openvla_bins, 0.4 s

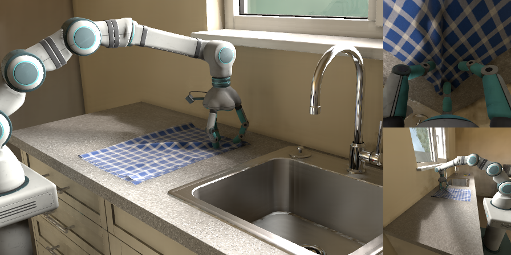R 104 39 1645, 5 95 29, 58 -27 77, 62, tips 0 -42 179, 35 21 178, -34 20 178. Camera 538, -5 -96 -29

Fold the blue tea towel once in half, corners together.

128 128 128 128 128 128 112 128 125 128 133 130 128 122 132 128
